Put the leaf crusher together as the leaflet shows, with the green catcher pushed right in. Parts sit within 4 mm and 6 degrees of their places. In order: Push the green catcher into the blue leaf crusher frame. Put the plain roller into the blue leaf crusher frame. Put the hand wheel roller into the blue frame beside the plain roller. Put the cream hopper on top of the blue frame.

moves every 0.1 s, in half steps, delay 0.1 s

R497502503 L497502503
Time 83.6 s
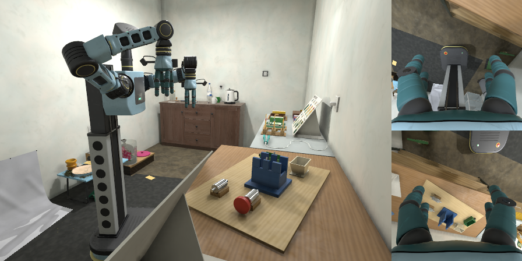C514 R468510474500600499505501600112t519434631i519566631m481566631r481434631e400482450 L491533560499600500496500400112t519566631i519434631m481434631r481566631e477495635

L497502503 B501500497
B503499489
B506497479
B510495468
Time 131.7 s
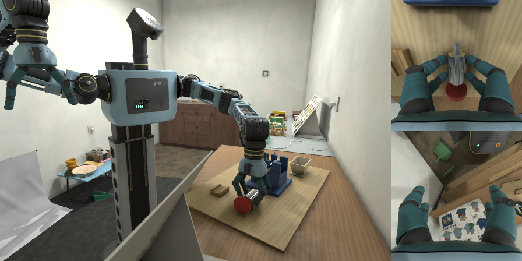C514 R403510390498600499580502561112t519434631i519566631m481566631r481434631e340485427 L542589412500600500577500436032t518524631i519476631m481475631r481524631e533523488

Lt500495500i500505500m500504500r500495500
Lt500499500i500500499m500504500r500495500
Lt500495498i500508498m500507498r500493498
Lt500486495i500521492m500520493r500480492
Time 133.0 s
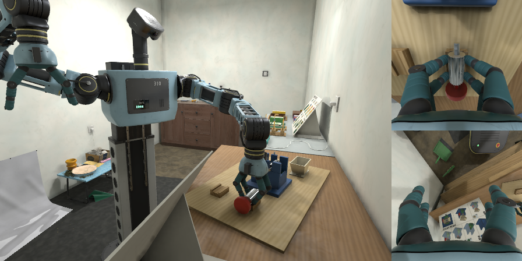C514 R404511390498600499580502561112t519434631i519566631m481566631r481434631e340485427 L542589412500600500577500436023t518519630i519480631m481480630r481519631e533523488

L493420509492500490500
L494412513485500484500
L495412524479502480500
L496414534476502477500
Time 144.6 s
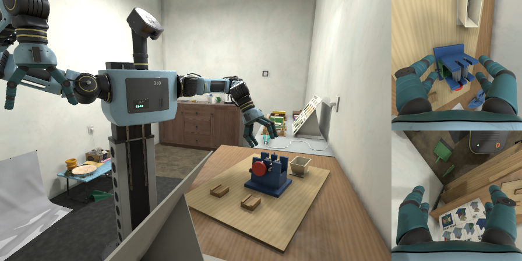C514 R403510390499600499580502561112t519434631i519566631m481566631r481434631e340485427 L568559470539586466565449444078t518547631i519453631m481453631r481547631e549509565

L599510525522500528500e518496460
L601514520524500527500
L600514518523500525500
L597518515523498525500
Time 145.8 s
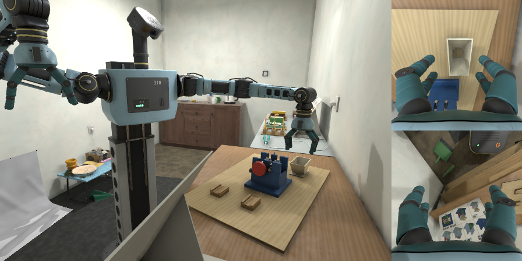C514 R404510390498600499580502561112t519434631i519566631m481566631r481434631e340485427 L610571476500600497576498435078t518547631i519453631m481453631r481547631e555512533

L501510502
hold
hold
hold
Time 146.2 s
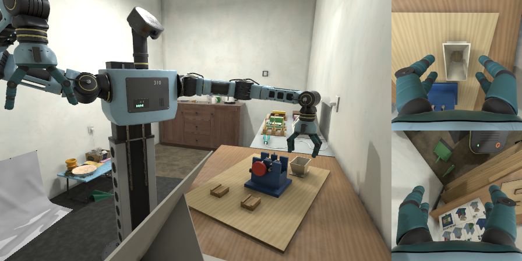C514 R404510390498600499579502561112t519434631i519566631m481566631r481434631e340485427 L612574475499600499576500435078t518547631i519453631m481453631r481547631e555513528

hold
L493506503
L491512506
L491522506
L491530506
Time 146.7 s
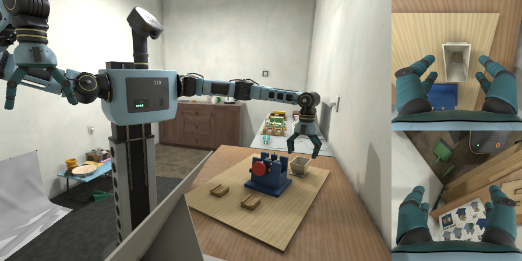C514 R404510390498600499580502561112t519434631i519566631m481566631r481434631e340485427 L612575476499600499576500435078t518547631i519453631m481453631r481547631e555513528

L491536506501498497500
L491540506
L492540507
L492536507
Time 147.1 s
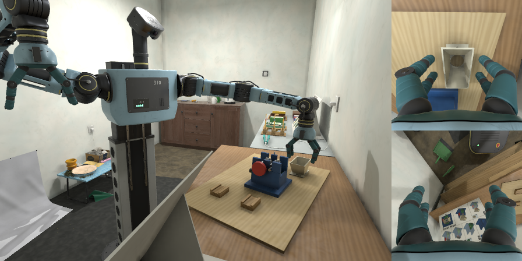C514 R404510390498600499580502561112t519434631i519566631m481566631r481434631e340485427 L612581476500600499576500436078t518547631i519453631m481453631r481547631e554515528

L494530507
L493522505
hold
hold
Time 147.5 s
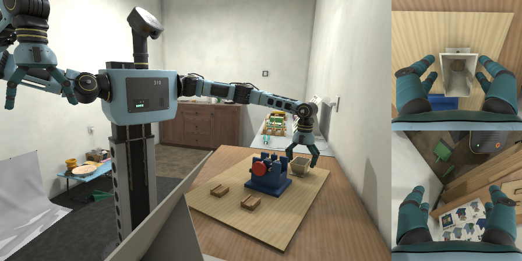C514 R404510390498600499580502561112t519434631i519566631m481566631r481434631e340485427 L612586477500600500577500436078t518547631i519453631m481453631r481547631e554517528

hold
L493500503
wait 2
L496498500t500496500i500505500m500504500r500495500
hold
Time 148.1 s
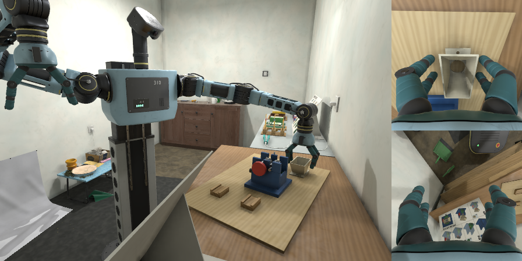C514 R404510390498600499579502561112t519434631i519566631m481566631r481434631e340485427 L612586477500600499577499436078t518547631i519453631m481453631r481547631e554517528

L496496500t500496500i500505500r500495500
Lt500496500i500505500m500504500r500495500
L494498502t500496500i500505500m500504500r500495500
Lt500496500i500505500m500504500r500495500
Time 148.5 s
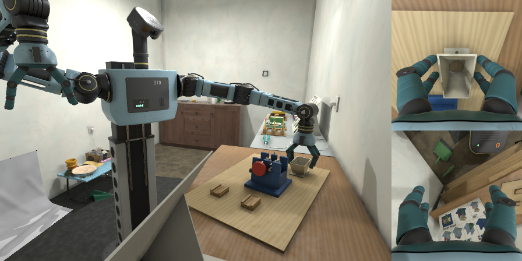C514 R404510390498600499580502561112t519434631i519566631m481566631r481434631e340485427 L612586476500600499577499436068t518543631i519458631m481456631r481542631e554518526

L493498503t500495500i500505500m500504500r500495500
Lt500495500i500505500m500504500r500495500
Lt500495500i500505500m500504500r500495500
Lt500495500i500505500m500505500r500495500
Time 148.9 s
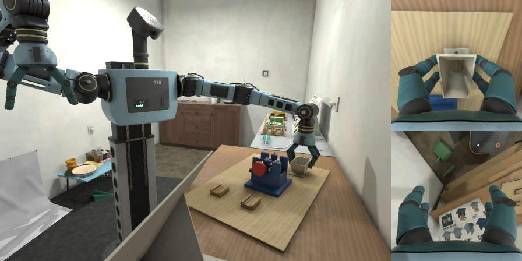C514 R404510390498600499579502561112t519434631i519566631m481566631r481434631e340485427 L613586476500600499577499436057t518537631i519464631m481461631r481537631e554518526

Lt500495500i500505500m500505500r500495500
Lt501500500i500500499m500505500r500499500
Lt500499500i500501500m500501500
Lt500493499i500510499m500509499r500491499
L493496503t500487497i500520496m500518496r500481496
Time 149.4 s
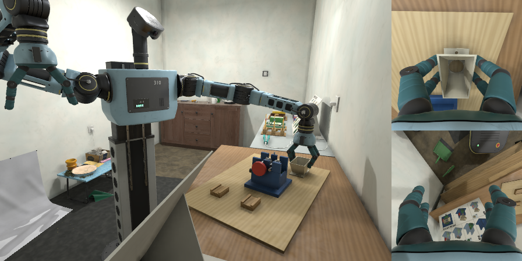C514 R404510390498600499580502561112t519434631i519566631m481566631r481434631e340485427 L613586476500600499577499436052t518534631i519465631m481465632r481534631e554518526

L493486503t500483496i500526494m500525494r500474494
L493472503r500476494
L493454503
L493438503
L489424504
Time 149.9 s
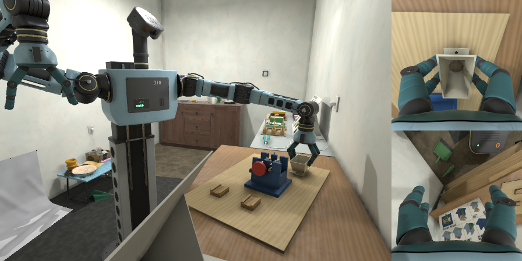C514 R404510390498600499579502561112t519434631i519566631m481566631r481434631e340485427 L613583476500600499577499436049t518532631i519467631m481466631r481531631e554516527

L484418502
L476412499500498500500
L467410494e502464506
L459410490
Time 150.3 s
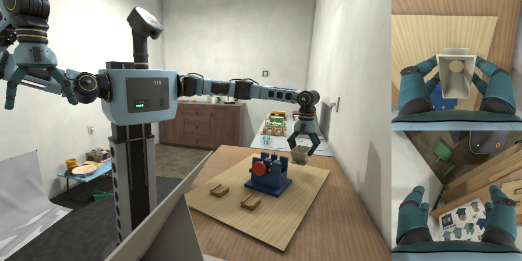C514 R404510390498600499579502561112t519434631i519566631m481566631r481434631e340485427 L612571476501600499577499436049t518532631i519467631m481466631r481531631e555512530

L452414489
L449422486
L446434483500500500500
L444448479
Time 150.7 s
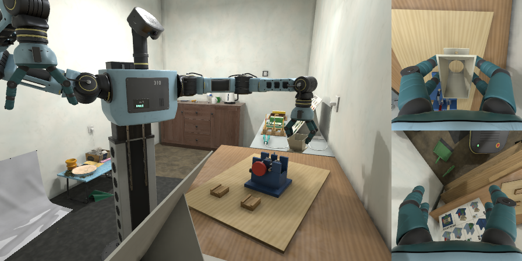C514 R404510390498600499579502561112t519434631i519566631m481566631r481434631e340485427 L606558474501600499577499436049t518532631i519467631m481466631r481531631e555506534

L441460476
L435472466
L428480460
L422486452
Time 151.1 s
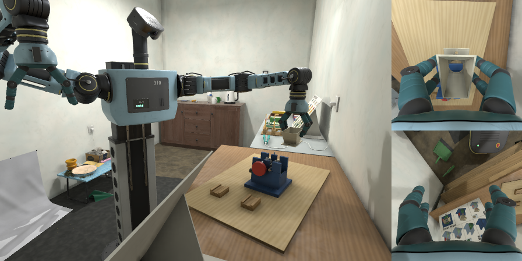C514 R404510390498600499580502561112t519434631i519566631m481566631r481434631e340485427 L598551471502600499577498436049t518532631i519467631m481466631r481531631e555504536

L419488449
L420492446
L423494447
L426500446
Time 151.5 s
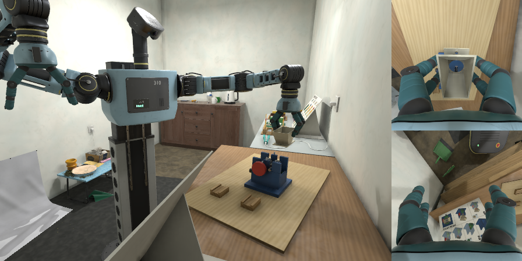C514 R404510390498600499580502561112t519434631i519566631m481566631r481434631e340485427 L586549463502600499577498436049t518532631i519467631m481466631r481531631e555504534

L431508446
L439514451
L450520457
L463518467
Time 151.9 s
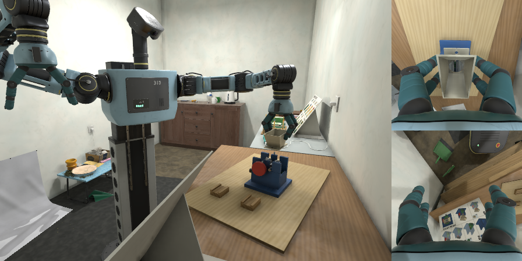C514 R404510390498600499580502561112t519434631i519566631m481566631r481434631e340485427 L577549455502600500577499436049t518532631i519467631m481466631r481531631e555504528

L472516474
hold
L489504494
hold
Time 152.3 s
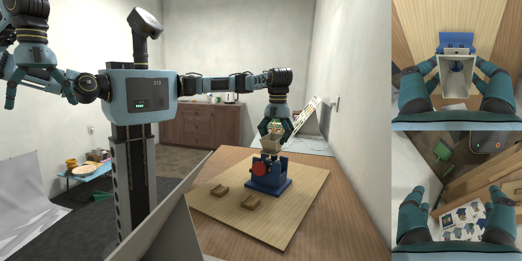C514 R404510390498600499580502561112t519434631i519566631m481566631r481434631e340485427 L571552450501600500577499436049t518532631i519467631m481466631r481531631e554505525

L494500500
hold
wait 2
L494502502
L494506502
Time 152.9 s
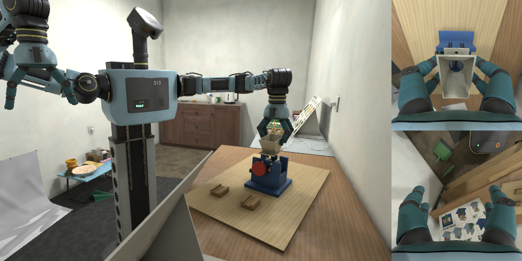C514 R404510390498600499580502561112t519434631i519566631m481566631r481434631e340485427 L571553449501600499577499436049t518532631i519467631m481466631r481531631e554505525

L494508502501500502500
L496510500
L496510500
L496510501
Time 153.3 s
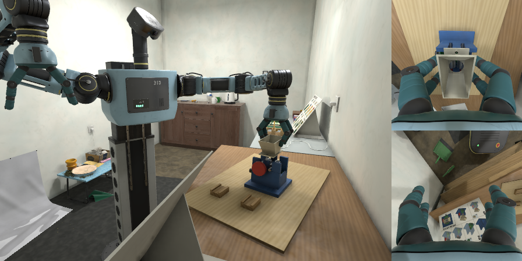C514 R404510390498600499580502561112t519434631i519566631m481566631r481434631e340485427 L570554449500600500577500436049t518532631i519467631m481466631r481531631e554506525

hold
hold
hold
hold
L494502500
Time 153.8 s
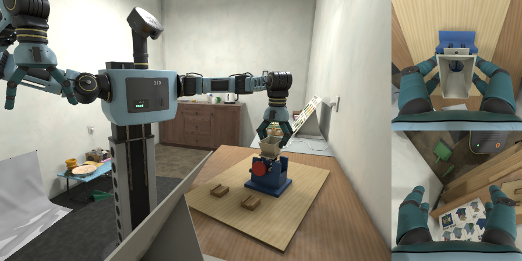C514 R404510390498600499580502561112t519434631i519566631m481566631r481434631e340485427 L571555449500600500577500436049t518532631i519467631m481466631r481531631e554506525

hold
L494504500
L494506500
L494506500
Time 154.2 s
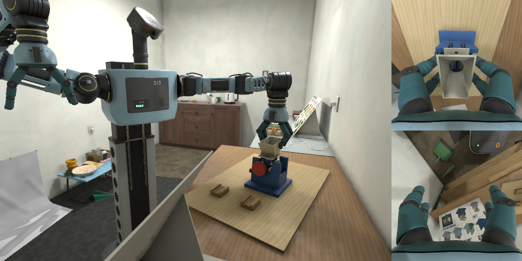C514 R404510390498600499580502561112t519434631i519566631m481566631r481434631e340485427 L570556449500600500577500436049t518532631i519467631m481466631r481531631e554506525

L496508500
L496508500
L496510501
L496508501
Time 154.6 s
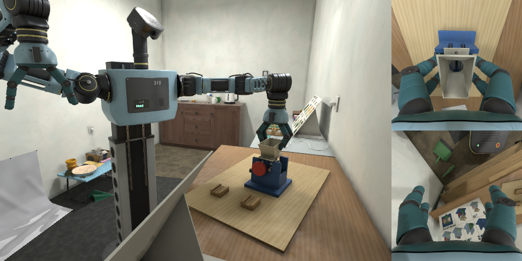C514 R404510390498600499580502561112t519434631i519566631m481566631r481434631e340485427 L570557449500600500577500436049t518532631i519467631m481466631r481531631e554507524

L496508501
L496506501
L496506501
hold
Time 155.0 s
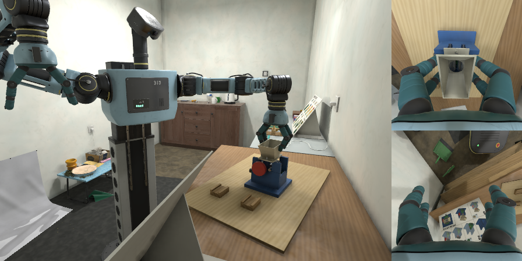C514 R404510390498600499579502561112t519434631i519566631m481566631r481434631e340485427 L570558449500600500577500436049t518532631i519467631m481466631r481531631e554507525

L494504502
hold
L496504501
hold
hold
L496504501500500500500
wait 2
Lt500493499i500513498m500512498r500488498
Lt500501500i500501500m500501500r500501500
Lt500502500i500498500m500498500r500502500
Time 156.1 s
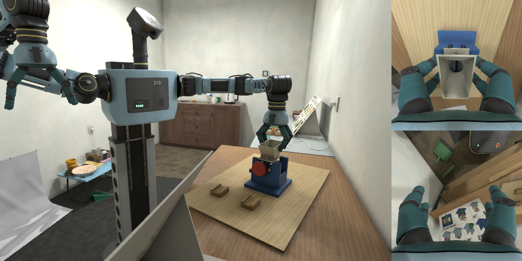C514 R403510390499600499580502561112t519434631i519566631m481566631r481434631e340485427 L570559449500600499577500436049t518532631i519467631m481466631r481532631e554507525

Lt500504500i500496500m500496500r500504500
Lt500510500i500490500m500490500r500510500
Lt500517500i500483500m500483500r500517500
Lt500513500i500487500m500487500r500514500
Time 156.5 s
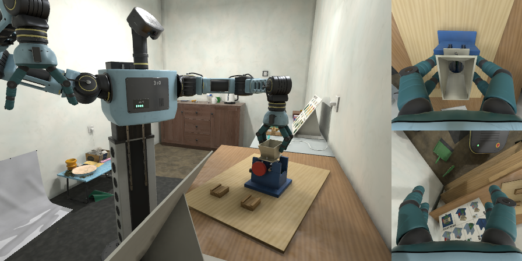C514 R404510390498600499580502561112t519434631i519566631m481566631r481434631e340485427 L570559449500600500577500436058t518537631i519463631m481462631r481536631e554508525

Lm500493500
Li500498500
hold
hold
hold
